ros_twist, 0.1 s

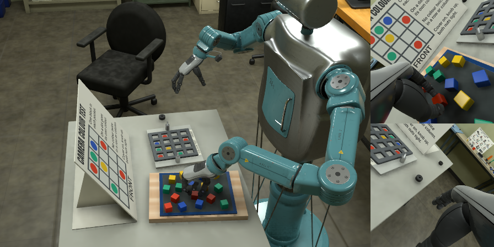R 353 -323 78, -11 0 -99, 99 0 -11, 96, tips 15 -12 123, 21 106 124, 4 106 125. L 513 223 49, 0 0 -100, -92 40 0, 8, tips 15 -30 124, 16 -62 125, 6 -44 72. Base. Camera 837 1112 1024, -25 -76 -60, -95 30 2

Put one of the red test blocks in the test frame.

right_twist: {linear: {x: 0.000, y: 0.000, z: 0.000}, angular: {x: 0.00, y: 0.00, z: 0.00}}
right_gripper: {position: 0.096}
right_thumb: {thumb_x: 0.000, thumb_y: 0.000, thumb_z: 0.000}
right_index: {index_x: 0.000, index_y: 0.000, index_z: 0.000}
right_middle: {middle_x: 0.000, middle_y: 0.000, middle_z: 0.000}
left_twist: {linear: {x: 0.000, y: 0.000, z: 0.015}, angular: {x: 0.00, y: 0.00, z: 0.00}}
left_gripper: {position: 0.000}
left_thumb: {thumb_x: 0.000, thumb_y: 0.000, thumb_z: 0.000}
left_index: {index_x: 0.000, index_y: 0.000, index_z: 0.000}
left_middle: {middle_x: 0.000, middle_y: -0.001, middle_z: -0.014}
cmd_vel: {linear: {x: 0.000, y: 0.000}, angular: {z: 0.00}}
